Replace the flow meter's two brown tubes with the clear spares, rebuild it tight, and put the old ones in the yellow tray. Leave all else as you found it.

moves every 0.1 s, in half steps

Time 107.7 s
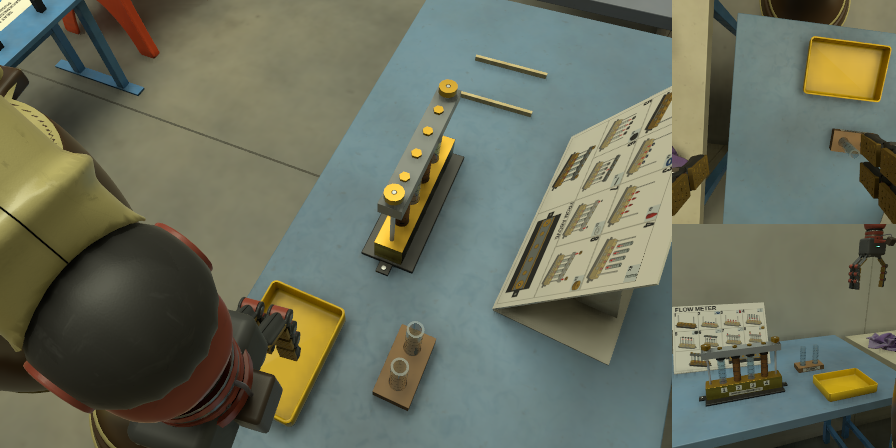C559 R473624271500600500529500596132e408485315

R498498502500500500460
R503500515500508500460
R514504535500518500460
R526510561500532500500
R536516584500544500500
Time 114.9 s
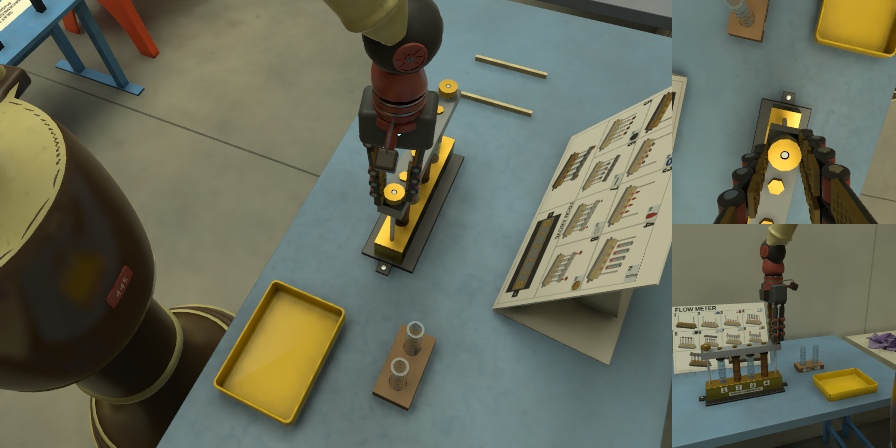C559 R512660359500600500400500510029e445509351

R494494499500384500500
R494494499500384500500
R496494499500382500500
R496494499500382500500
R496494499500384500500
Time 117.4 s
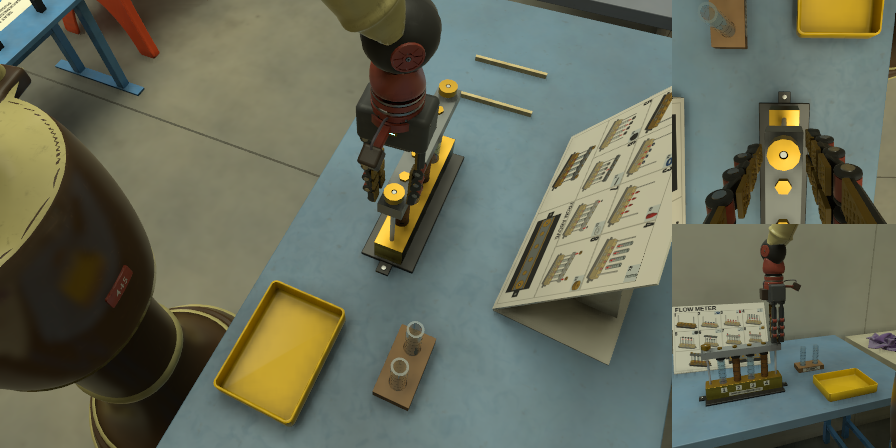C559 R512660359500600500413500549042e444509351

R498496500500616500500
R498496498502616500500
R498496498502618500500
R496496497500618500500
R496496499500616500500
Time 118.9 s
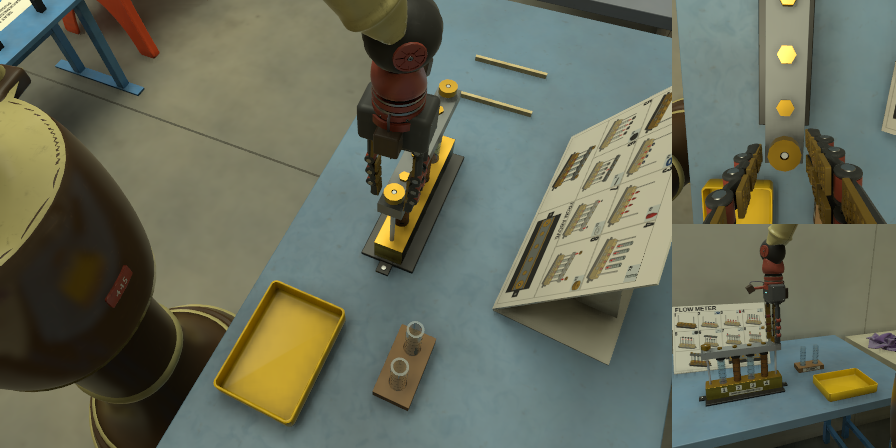C559 R512660359499600500588500452042e445509351

R496496497500616498500
R498496500500610500500
R498496500500570500500
R498496500500528500500
hold
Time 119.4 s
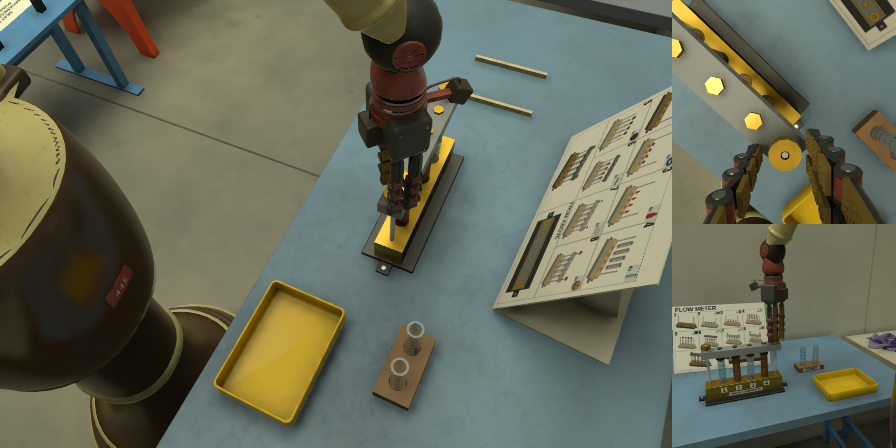C559 R512659359500600500534500406042e444509351

hold
hold
hold
hold
R496496499500452500500
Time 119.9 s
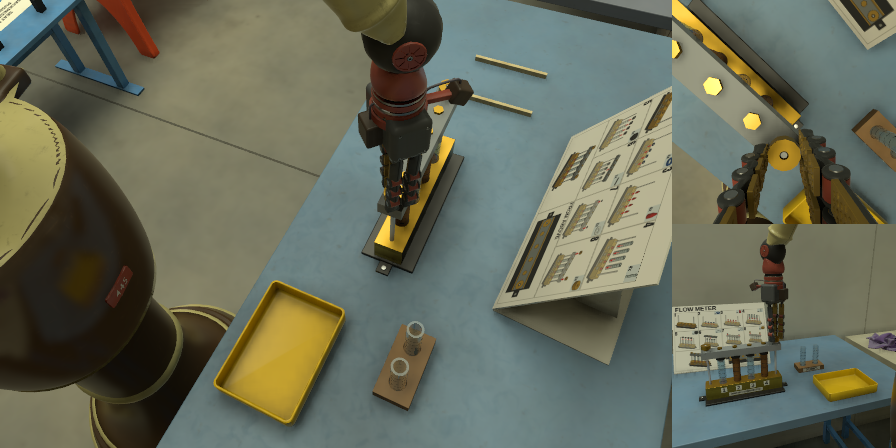C559 R512660359500600500533500406030e444509351

R496496499500406500493
R496496499500384500500
R496496499500384500500
R496496499500382500500
R496496499500382500500
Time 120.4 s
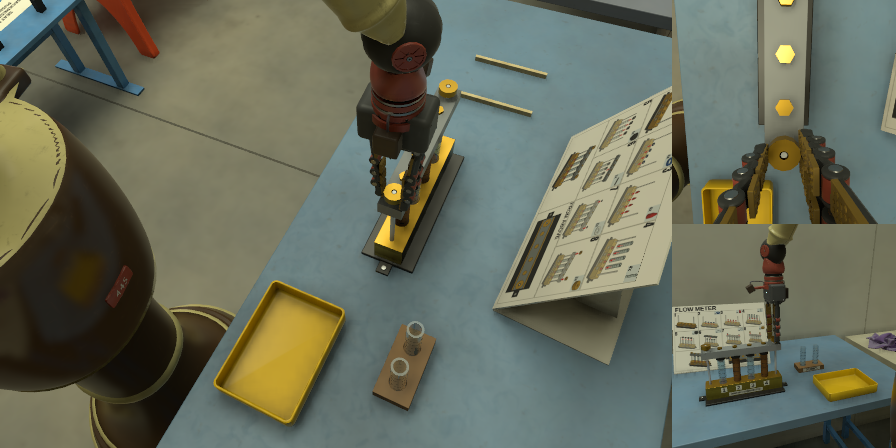C559 R512660359500600500592500461029e444509351

R496496499500382500500
R496496499500382500500
R496496499500382500500
R496496499500384500500
R496496499500384500500
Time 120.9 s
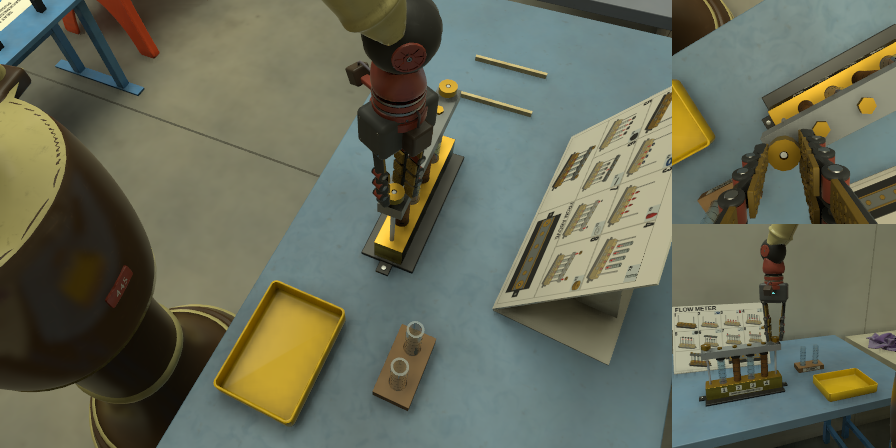C559 R512659359500600500573500568029e444509351

R496496499498384500500
R496496499498382500500
R496496499500382500500
R496496499500384500500
R496496499500384500500
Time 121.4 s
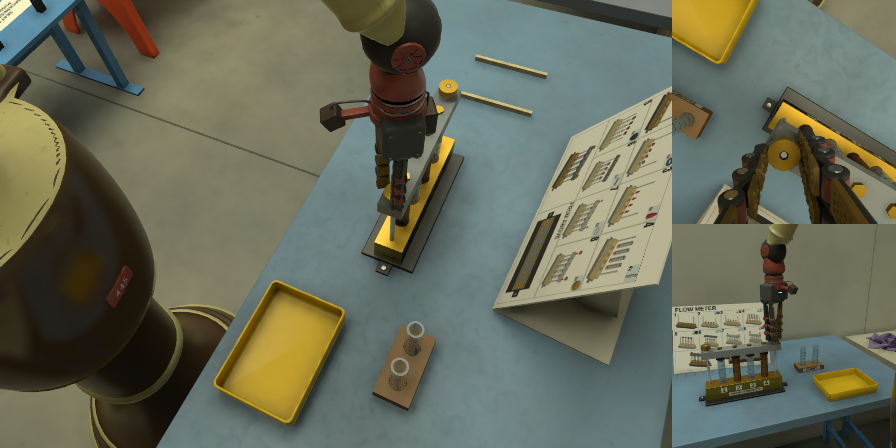C559 R512659359500600500478500598029e444509351

R496496499498382500500
R496496499498382500500
R496496499498384500500
R496496499498384500500
R496496499500382500500
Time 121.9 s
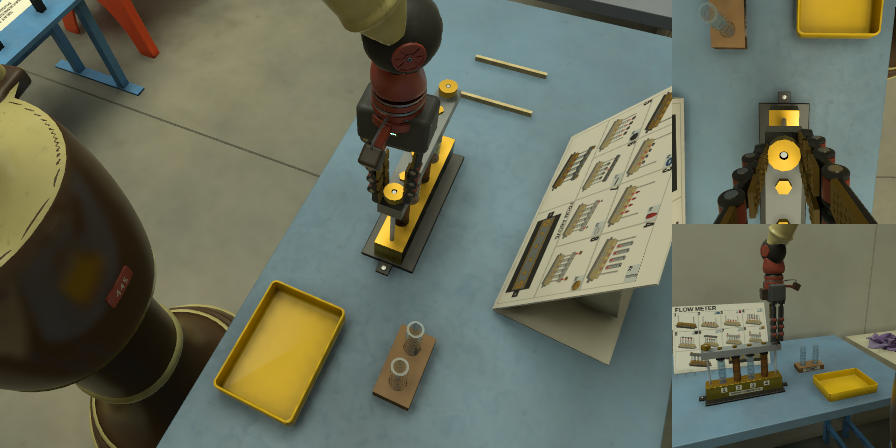C559 R512659359500600500405500530029e444509351

R496496499500382500500
R496496499500384500500
R496496499500384500500
R496496499500384498500
R496496499500382498500
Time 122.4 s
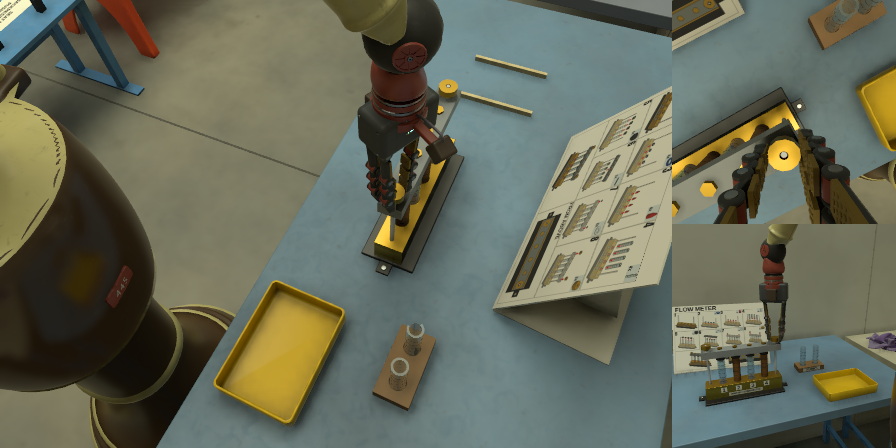C559 R512659359500600500426500433029e444509351

R496496499500382500500
R496496499500390500515
R496496499500430500513
R496496499500472500500
hold
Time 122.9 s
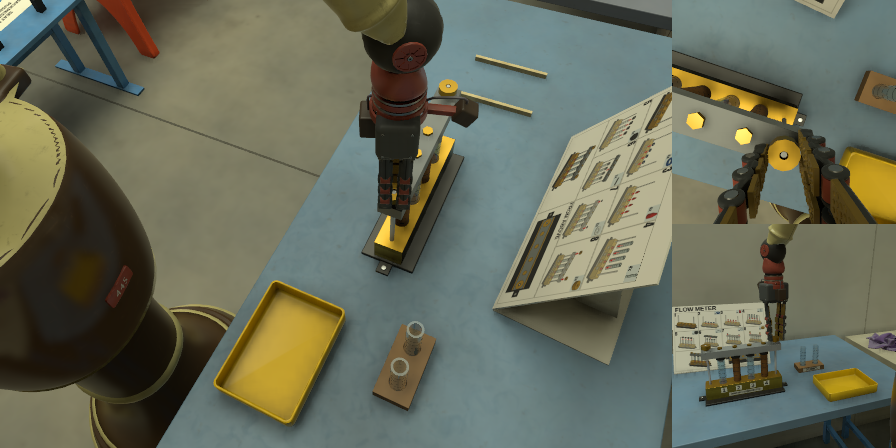C559 R512659359500600500490500400029e444509351

hold
hold
hold
hold
R498496500500508498500
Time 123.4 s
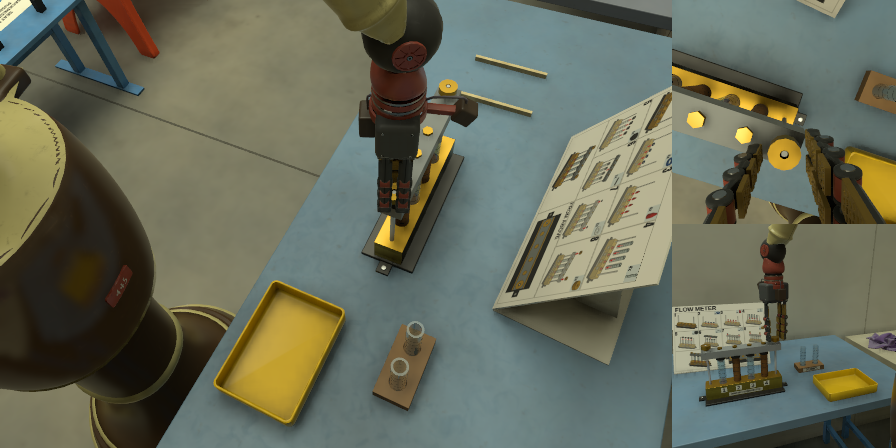C559 R512659359499600500491500400042e444509351

R498496500500546498500
R496496499500588500500
R496496497500612500500
R498496498500618500500
R498496500502618500500
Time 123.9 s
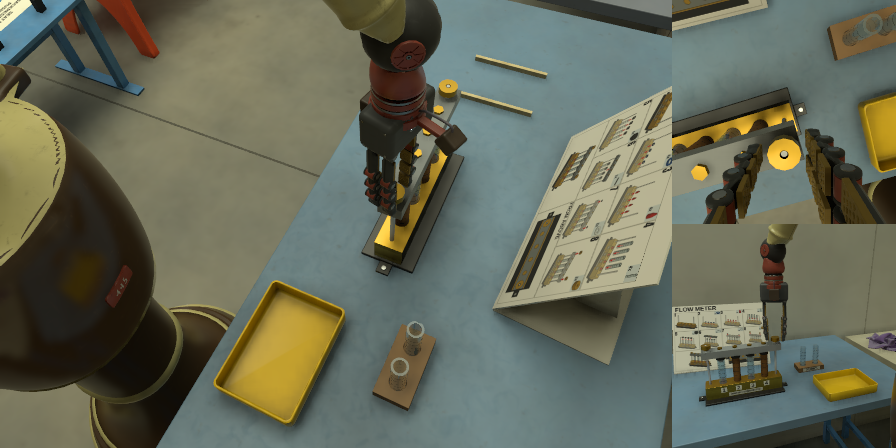C559 R512659359500600500427500432042e444509351

R496496499502616500500
R496496497500616500500
R496496497500616500500
R498498500500616500500
R498498500500616500500
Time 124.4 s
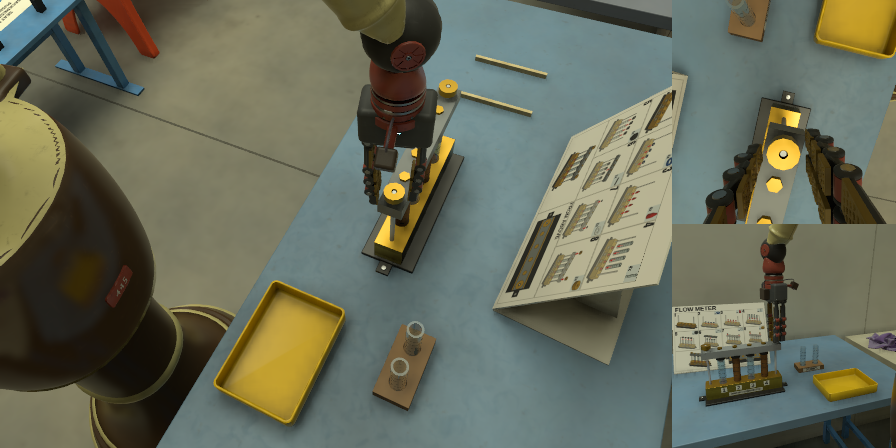C559 R512659359500600500404500529042e444509351

R498496500500616500500
R496496497500618500500
R496496497500618500500
R496496497502616500500
R498496500502616498500
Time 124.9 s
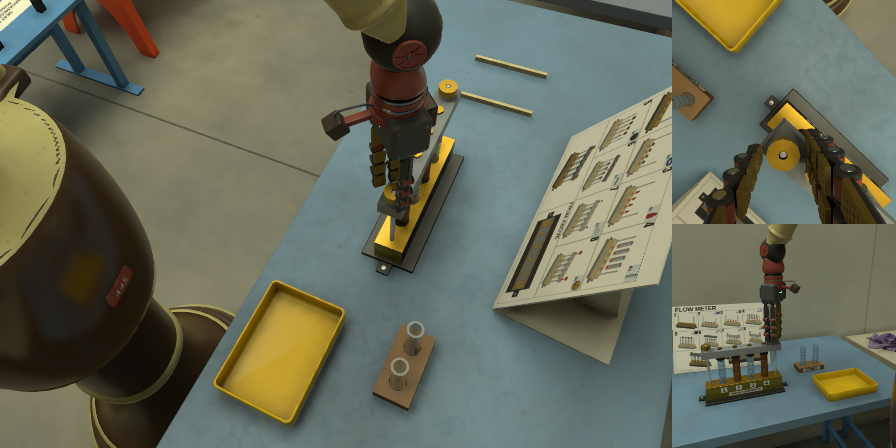C559 R512659359500600500477500597042e444509351

R496496499500616498500
R496496499500616500500
R496496499500616500500
R498496498502618500500
R496498497502618500500
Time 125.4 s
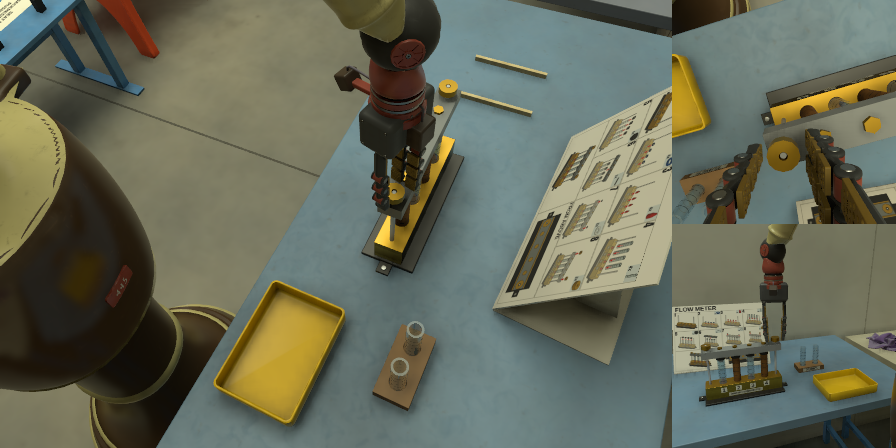C559 R512659360500600500572500569042e444509351

R496496497500616500500
R496496499500616500500
R498496500500616500500
R498496500500616500500
R498496498500616498500
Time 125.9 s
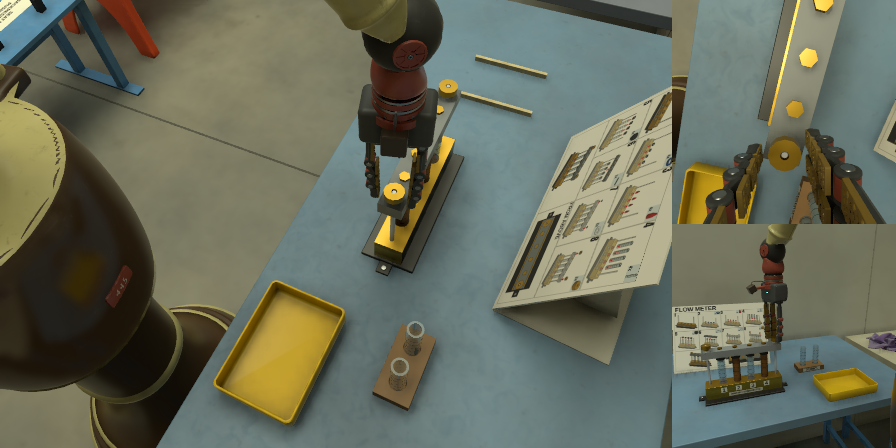C559 R512659359499600500596501472042e444509351

R498496498500616498481
R496496497502618498500
R496496499502610500500
R496496499500570500500
R496498499500528500500
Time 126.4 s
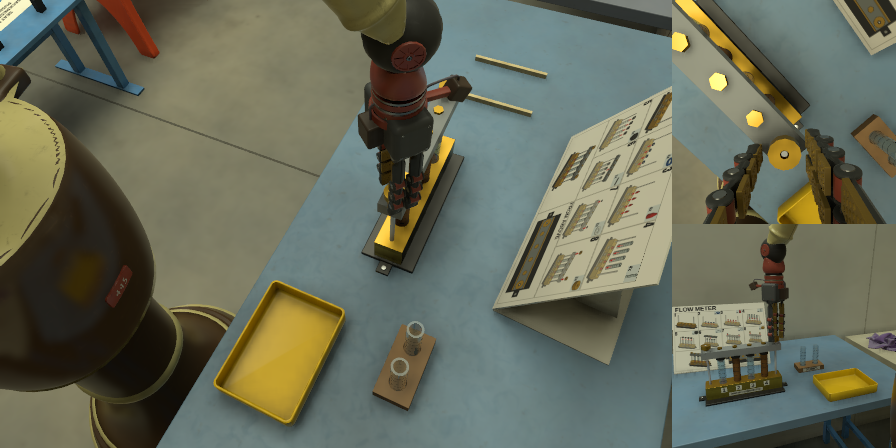C559 R512659359500600500539500408042e444509351

hold
hold
hold
hold
R498496500500452500492
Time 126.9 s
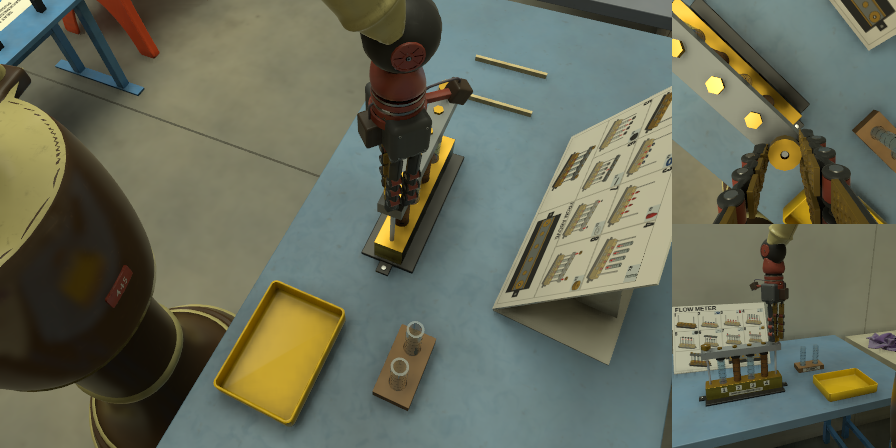C559 R512659359500600500534500406030e444509351

R498496500500406500500
R498496500498384500500
R498496500500384500500
R498496500500384498500
R498496500500384498500
